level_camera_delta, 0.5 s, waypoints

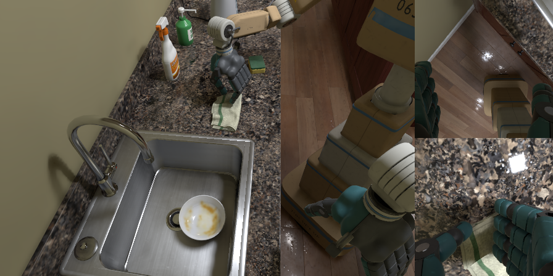R 36 744 864, 10 99 -6, 87 -12 -48, 34, tips 0 -33 180, 43 27 183, 14 27 183, -14 27 183, -43 27 183. L 252 613 200, 0 100 0, -58 0 82, 156, tips 0 97 180, 43 -93 183, 14 -93 183, -14 -93 183, -43 -93 183. Camera 1650, -6 77 64, 100 8 0

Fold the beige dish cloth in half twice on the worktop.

R501508499501500501501t500500500i500500500m500500500r500500500l500500500 L501501500
